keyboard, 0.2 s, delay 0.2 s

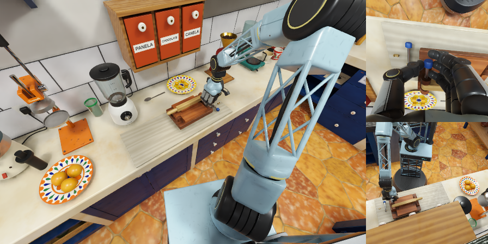R 182 673 704, -3 100 3, -80 0 -60, 18, tips 0 -18 175, 30 10 175, 0 23 179, -30 15 176. Camera 795, 0 78 62, 100 0 0

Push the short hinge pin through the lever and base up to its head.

> x15 middle 0 -2 -1
